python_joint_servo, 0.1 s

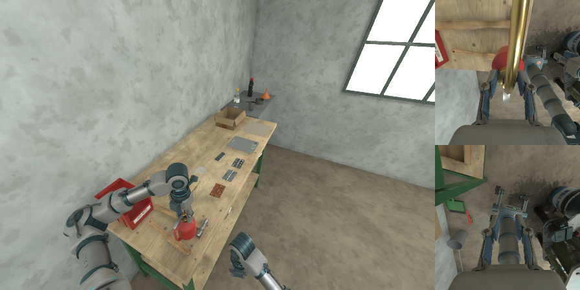R joints 44 -7 -63 92 38 -115 57, 360 118 918, 0 -2 -100, 31 -95 2, 32. L joints 64 73 -44 124 95 -111 51, 360 362 1127, 0 0 -100, 5 -100 0, 39. Torso joints 438. Base. Head 30 35. Camera 67 50 1758, 71 40 -58, 49 -87 0
right.servo_j([0.763, -0.115, -1.102, 1.614, 0.671, -2.010, 0.995])
right.gripper.move(0.032)
left.servo_j([1.110, 1.281, -0.762, 2.158, 1.653, -1.942, 0.892])
left.gripper.move(0.039)
torso.move(0.438)
base.move(0.000, 0.000, 0.000)
head.move(0.515, 0.616)

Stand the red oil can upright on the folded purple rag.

right.servo_j([0.764, -0.115, -1.100, 1.609, 0.672, -2.008, 0.992])
left.servo_j([1.113, 1.274, -0.763, 2.152, 1.652, -1.948, 0.892])
left.gripper.move(0.029)
base.move(-0.030, -0.001, 0.002)
